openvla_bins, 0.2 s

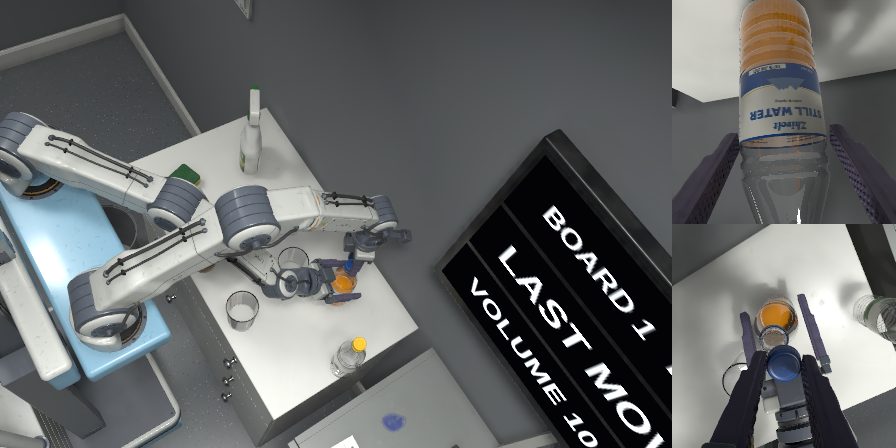R 39 92 1387, -17 44 88, -1 89 -45, 30. L 33 140 1522, 65 4 76, -37 -86 35, 80. Camera 2326, 18 -44 -88

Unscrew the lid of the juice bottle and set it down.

114 154 111 125 135 142 0 126 128 125 128 128 128 255
